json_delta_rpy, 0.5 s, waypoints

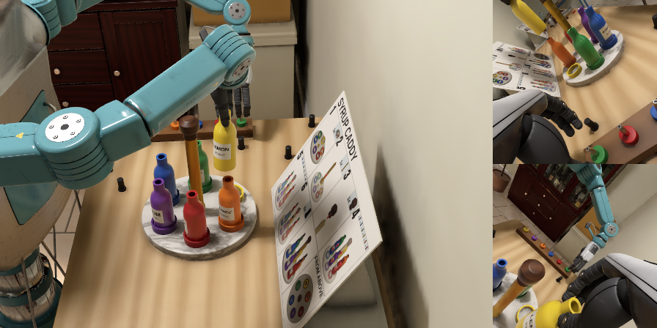R 492 111 293, 1 1 -100, -26 96 0, 13, tips 15 32 124, 24 59 126, 6 60 126. L 435 441 84, 0 0 -100, -37 93 0, 47, tips 15 -16 124, 24 -78 126, 6 -78 125. Base. Camera 789 -874 1026, -20 74 -64, 97 23 -4

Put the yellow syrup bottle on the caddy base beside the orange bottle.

{"right": {"position": {"x": -15.4, "y": 60.7, "z": -14.0}, "rotation": {"roll": 1.8, "pitch": -1.6, "yaw": 2.0}, "grip": 0.00, "thumb": {"thumb_x": 2.0, "thumb_y": 19.6, "thumb_z": -6.8}, "index": {"index_x": -2.3, "index_y": -9.5, "index_z": -3.3}, "middle": {"middle_x": -0.4, "middle_y": -9.3, "middle_z": -4.0}}, "left": {"position": {"x": 0.0, "y": -0.3, "z": 1.3}, "grip": 0.50, "thumb": {"thumb_x": 0.2, "thumb_y": -1.5, "thumb_z": -0.1}, "index": {"index_x": 0.0, "index_y": 0.7, "index_z": 0.0}, "middle": {"middle_x": 0.0, "middle_y": -0.1, "middle_z": 0.0}}, "base": {"forward": 0.3, "left": 0.1, "turn_left": 0.0}}
